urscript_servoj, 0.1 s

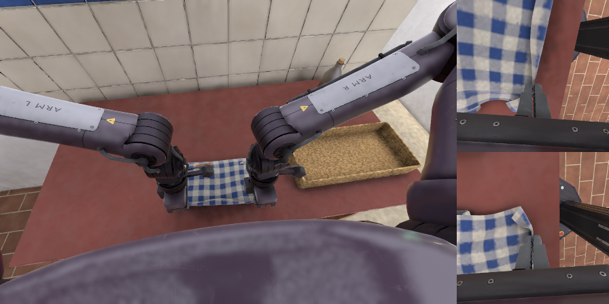R joints 109 32 -123 135 -62 5 97, 261 -117 61, -17 -1 -99, -99 -1 17, 2. L joints 107 30 -121 132 -63 6 98, 276 103 60, -17 -1 -99, -99 -2 17, 2. Torso joints 739. Base. Camera 122 -9 595, 51 -6 -86, -13 -99 0
servoj([1.8962, 0.5499, -2.1470, 2.3617, -1.0760, 0.0918, 1.6993]) # right
rq_move(250) # right
servoj([1.8626, 0.5312, -2.1057, 2.2997, -1.0940, 0.1063, 1.7036]) # left
rq_move(250) # left
set_torso([0.739])
set_base([0.000, 0.000, 0.0000])

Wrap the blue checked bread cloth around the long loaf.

servoj([1.8318, 0.5287, -2.1945, 2.3282, -1.0449, -0.0469, 1.6733]) # right
rq_move(254) # right
servoj([1.8059, 0.5002, -2.1482, 2.2683, -1.0698, -0.0213, 1.6915]) # left
rq_move(254) # left
set_base([0.000, 0.000, -0.0003])
